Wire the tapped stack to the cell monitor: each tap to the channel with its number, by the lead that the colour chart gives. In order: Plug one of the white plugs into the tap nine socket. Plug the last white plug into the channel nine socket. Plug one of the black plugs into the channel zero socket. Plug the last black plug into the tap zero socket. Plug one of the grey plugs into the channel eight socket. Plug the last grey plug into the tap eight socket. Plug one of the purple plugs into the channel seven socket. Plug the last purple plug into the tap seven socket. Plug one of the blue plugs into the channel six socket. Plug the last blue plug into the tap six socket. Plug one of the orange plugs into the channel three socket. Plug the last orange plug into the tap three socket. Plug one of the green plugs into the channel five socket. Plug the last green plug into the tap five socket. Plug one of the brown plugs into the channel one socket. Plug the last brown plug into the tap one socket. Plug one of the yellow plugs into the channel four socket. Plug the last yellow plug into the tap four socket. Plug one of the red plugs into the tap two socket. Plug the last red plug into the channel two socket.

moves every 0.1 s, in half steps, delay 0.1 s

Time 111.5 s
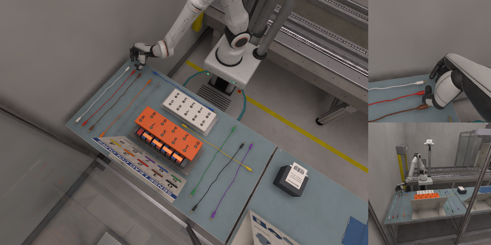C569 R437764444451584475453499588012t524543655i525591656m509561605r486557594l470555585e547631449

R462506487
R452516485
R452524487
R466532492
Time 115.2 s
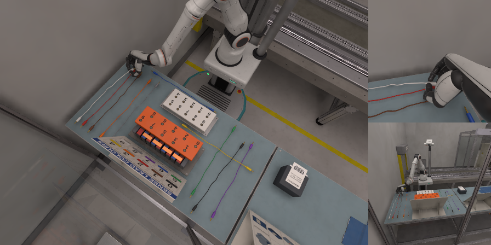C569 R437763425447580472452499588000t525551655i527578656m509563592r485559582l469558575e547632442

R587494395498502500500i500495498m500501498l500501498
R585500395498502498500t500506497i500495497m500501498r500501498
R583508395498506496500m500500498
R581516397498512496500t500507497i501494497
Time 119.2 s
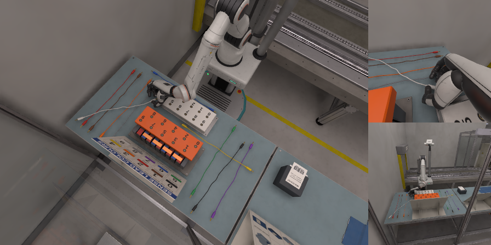C569 R466771387452584475453499588013t524542655i525591657m509562605r486557593l470556584e554636422

R498486506498456500500
R498488506500458500500
R498488506500460500500
R498490506498464500500
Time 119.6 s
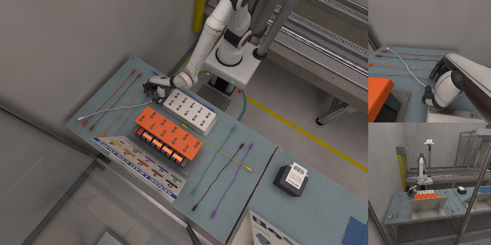C569 R466768387462584461427499569013t524542655i525591657m509562605r486557593l470556584e557631432

R498492504498468500500
R496492504498470500500
R496492504498472500500
R498492504500474500500
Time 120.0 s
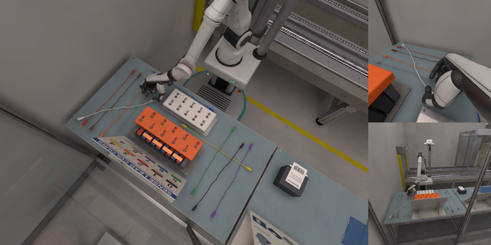C569 R465766387474584452412500548013t524542655i525591657m509562605r486557593l470556584e558629439

R498492502500476500500
R496494502498478500500
R496494504498478500500
R496494504498478500500
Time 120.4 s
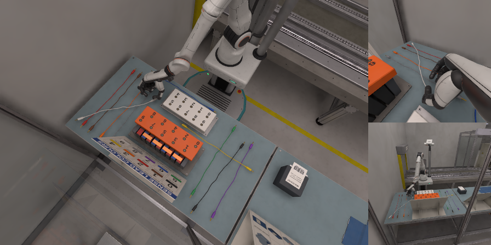C569 R465765388483584449405500531013t524542655i525591657m509562605r486557593l470556584e558628443

R496494502498480500500
R496494502500480500500
R496494500500480500500
R496494502498480500500
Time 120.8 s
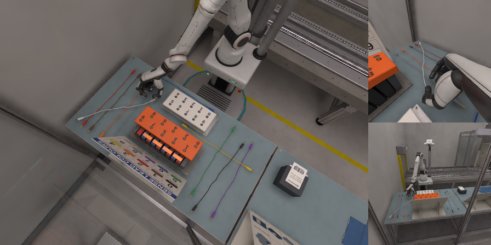C569 R464765388491584447401500515013t524542655i525591657m509562605r486557593l470556584e556628446

R498496502498480500500
R496494502500478500500
R496494500500476500500
R496494502498476500500
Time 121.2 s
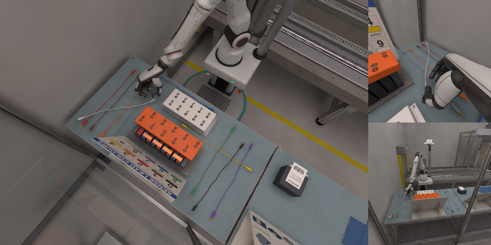C569 R464764388500584446400500500013t524542655i525591657m509562605r486557593l470556584e554629448

R494492500498472500500
R494492500500468500500
R492492502500464500500
R492492502500458500500
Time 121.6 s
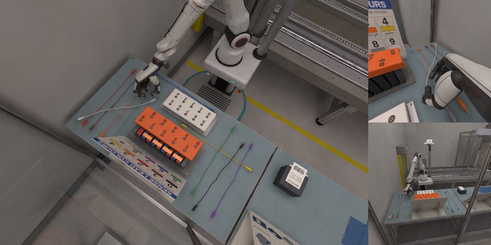C569 R463762388511584447402499479013t524542655i525591657m509562605r486557593l470556584e549630450

R492490500498452498500
R490488498498446498500
R488488498500442500500
R488488498500442500500
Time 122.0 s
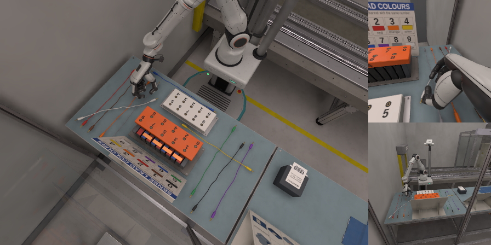C569 R462761388529584454415500447013t524542655i525591657m509562605r486557593l470556584e539635452

R490488498498444500500
R490488498498442500500
R490488496498442498500
R490490496498444498500
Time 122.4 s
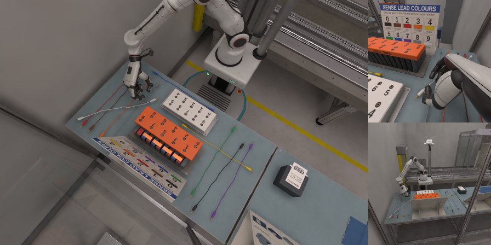C569 R460758389545584471446500416013t524542655i525591657m509562605r486557593l470556584e527644450

R492490494498442500500
R494490494498442500500
R494494494498444498500
R496498494498446498500
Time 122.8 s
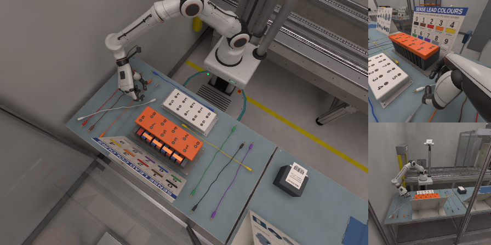C569 R459757390553584493485501401013t524542655i525591657m509562605r486557593l470556584e515657446

R502508496498452498500
R506518496498464498500
R510524498498480498500
R512522498500492498500
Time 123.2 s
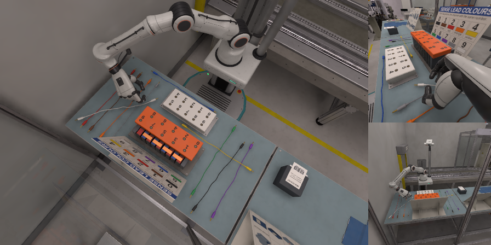C569 R458759390553584511520500402013t524542655i525591657m509562605r486557593l470556584e507672439

R508512500
R504504500
hold
hold
